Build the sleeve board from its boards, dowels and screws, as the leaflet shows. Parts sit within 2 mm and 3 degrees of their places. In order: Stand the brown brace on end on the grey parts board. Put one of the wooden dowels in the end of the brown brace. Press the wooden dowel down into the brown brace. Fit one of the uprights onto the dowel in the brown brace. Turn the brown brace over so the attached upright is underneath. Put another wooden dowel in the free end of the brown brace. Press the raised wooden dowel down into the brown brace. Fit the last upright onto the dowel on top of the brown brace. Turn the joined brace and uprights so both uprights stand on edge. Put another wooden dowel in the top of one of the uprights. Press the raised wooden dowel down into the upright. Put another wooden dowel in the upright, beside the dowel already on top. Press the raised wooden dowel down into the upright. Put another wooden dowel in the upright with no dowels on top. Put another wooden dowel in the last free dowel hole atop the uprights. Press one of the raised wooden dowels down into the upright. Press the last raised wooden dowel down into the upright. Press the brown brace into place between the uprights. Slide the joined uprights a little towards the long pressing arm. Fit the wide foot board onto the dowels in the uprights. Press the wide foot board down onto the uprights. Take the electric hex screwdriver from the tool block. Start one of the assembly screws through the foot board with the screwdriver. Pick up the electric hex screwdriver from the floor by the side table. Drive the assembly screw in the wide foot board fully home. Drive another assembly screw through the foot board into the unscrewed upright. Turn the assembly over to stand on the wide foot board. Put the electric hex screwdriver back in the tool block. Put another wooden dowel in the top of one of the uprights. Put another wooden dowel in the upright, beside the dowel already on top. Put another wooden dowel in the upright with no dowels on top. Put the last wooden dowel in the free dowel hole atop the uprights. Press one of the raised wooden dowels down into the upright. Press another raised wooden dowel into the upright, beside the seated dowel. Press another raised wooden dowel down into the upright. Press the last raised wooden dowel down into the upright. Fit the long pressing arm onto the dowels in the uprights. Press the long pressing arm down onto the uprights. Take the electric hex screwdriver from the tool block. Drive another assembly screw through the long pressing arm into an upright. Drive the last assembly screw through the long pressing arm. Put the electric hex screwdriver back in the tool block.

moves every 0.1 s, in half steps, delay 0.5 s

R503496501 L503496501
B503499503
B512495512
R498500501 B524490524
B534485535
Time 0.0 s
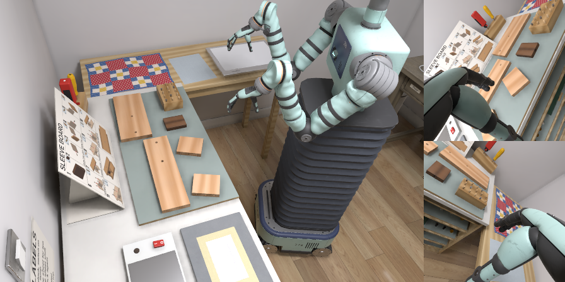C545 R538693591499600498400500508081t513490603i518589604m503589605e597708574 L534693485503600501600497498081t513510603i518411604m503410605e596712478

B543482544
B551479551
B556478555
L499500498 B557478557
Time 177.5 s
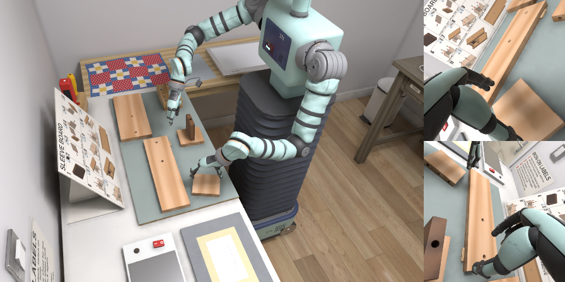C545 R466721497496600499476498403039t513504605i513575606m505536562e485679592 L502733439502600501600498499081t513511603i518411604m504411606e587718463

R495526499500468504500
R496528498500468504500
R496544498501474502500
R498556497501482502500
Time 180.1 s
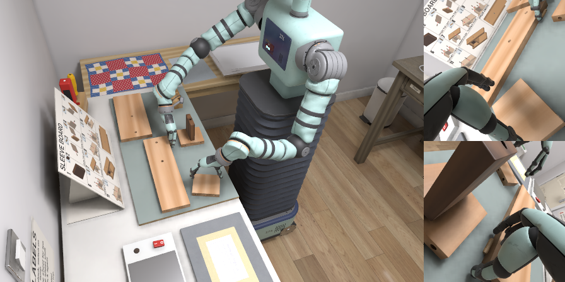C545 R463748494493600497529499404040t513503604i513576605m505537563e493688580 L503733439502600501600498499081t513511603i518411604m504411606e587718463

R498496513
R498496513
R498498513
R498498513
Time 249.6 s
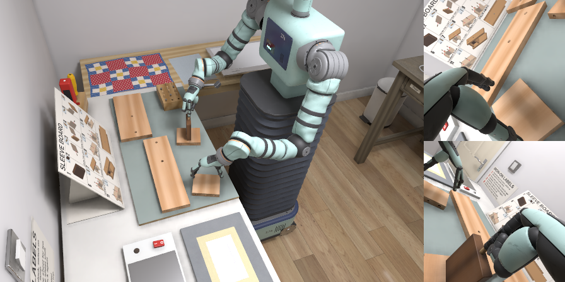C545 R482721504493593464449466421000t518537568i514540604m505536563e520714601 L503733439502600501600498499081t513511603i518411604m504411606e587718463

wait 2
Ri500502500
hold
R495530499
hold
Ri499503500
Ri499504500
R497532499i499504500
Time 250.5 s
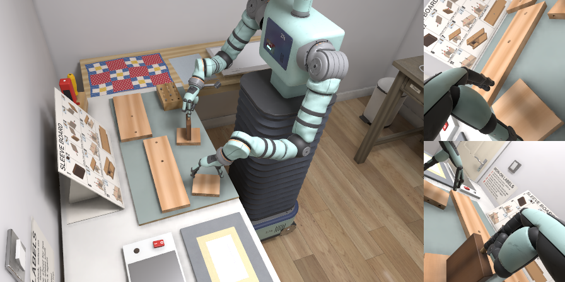C545 R482721504493593464449466421000t518537568i514541605m505536563e520714601 L503732439502600501600498499081t513511603i518411604m504411606e587718463

Ri499505500
Ri499505501
Ri499505501
Ri499505501
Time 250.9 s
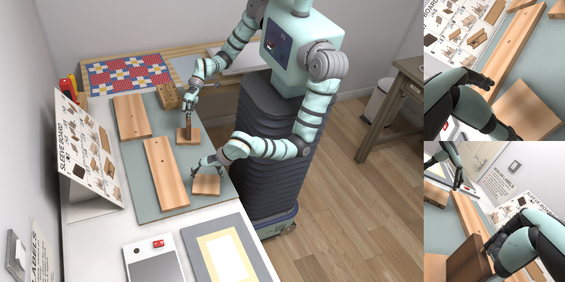C545 R482721504493593464449466421000t518537568i514540604m505536563e520714601 L503732439502600501600498499081t513511603i518411604m504411606e587718463

Ri499505501
Ri499505501
Ri499506501
R495532499i499506501
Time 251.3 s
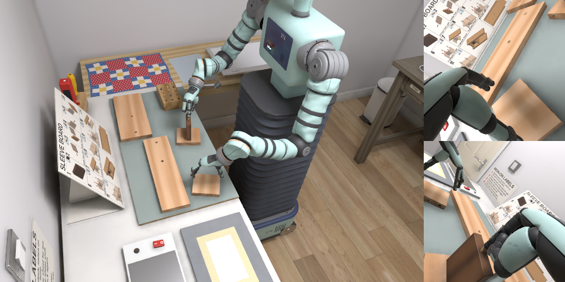C545 R482721504493593464449466421000t518537568i514541605m505536563e520714601 L503732439502600501600498499081t513511603i518411604m504411606e587718463

Ri499506501
Ri499506501
Ri499505500
Ri499505500
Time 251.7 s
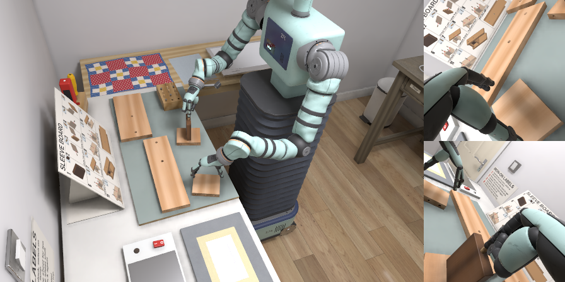C545 R482721504492593464449465421000t518537568i514542605m505536563e520714601 L503732439502600501600498499081t513511603i518411604m504411606e587718463

hold
hold
hold
Ri499505500
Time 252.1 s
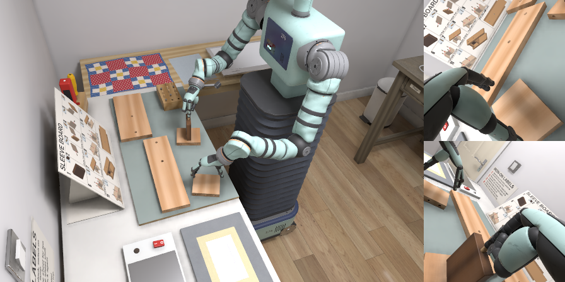C545 R482721504492593464449465421000t518537568i514543605m505536563e520714601 L503732439502600501600498499081t513511603i518411604m504411606e587718463

hold
R494534497i499505500
Ri499505500
R495534499i499505500
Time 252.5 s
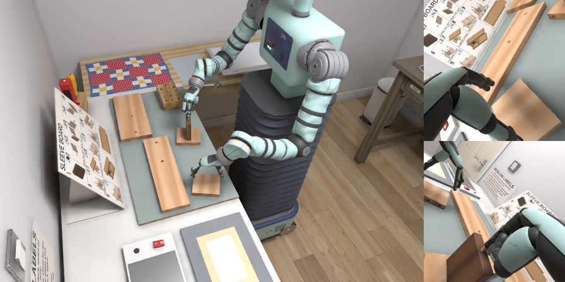C545 R482721504492593464449465421000t518537568i514543605m505536563e520714601 L503732439502600501600498499081t513511603i518411604m504411606e587718463

R495536499i499505500
R494536497i499505500
Ri499505500
R494536497i499505500
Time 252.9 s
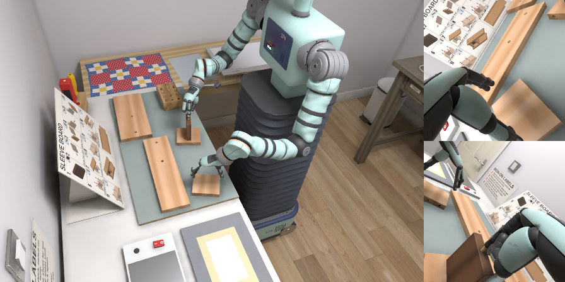C545 R482721504492593464449465421000t518537568i514543605m505536563e520714601 L503732439502600501600498499081t513511603i518411604m504411606e587718463

Ri499505500
Ri499504500
Ri499504500
Ri499504500
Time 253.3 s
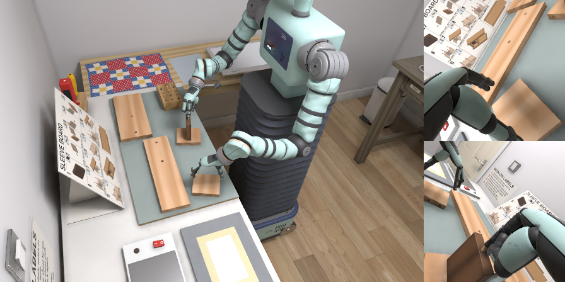C545 R482721504492593464449465421000t518537568i514543605m505536563e520714601 L503732439502600501600498499081t513511603i518411604m504411606e587718463

Ri499504500
Ri499504500
Ri499504500
Ri499504500
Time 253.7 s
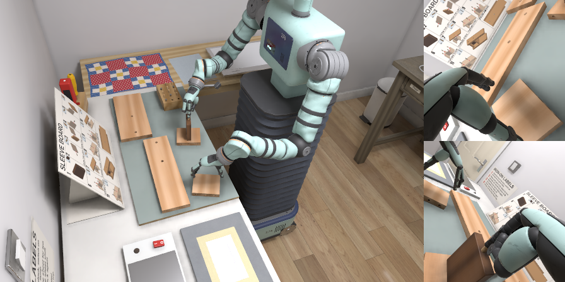C545 R482721504492593464449465421000t518537568i514543605m505536563e520714601 L503732439502600501600498499081t513511603i518411604m504411606e587718463

Ri499504500
Ri499504500
Ri499504500
Ri499504500
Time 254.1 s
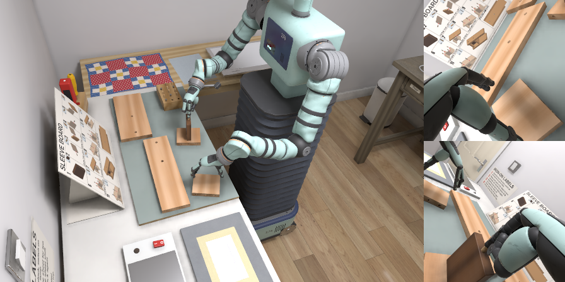C545 R482721504492593464449465421000t518537568i514543605m505536563e520714601 L503732439502600501600498499081t513511603i518411604m504411606e587718463

Ri499503500
R494538497
Ri499503500
R495538499i499504500
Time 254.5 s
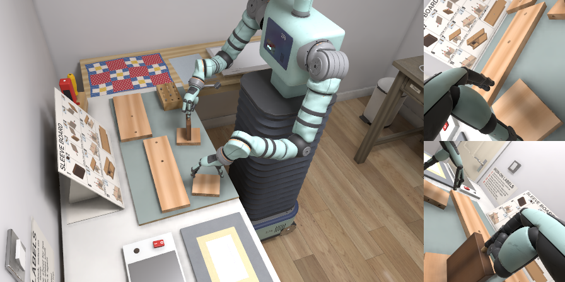C545 R482721504492593464449465421000t518537568i514543605m505536563e520714601 L503732439502600501600498499081t513511603i518411604m504411606e587718463

R495540499i499504500
R495542499i499503500
hold
hold
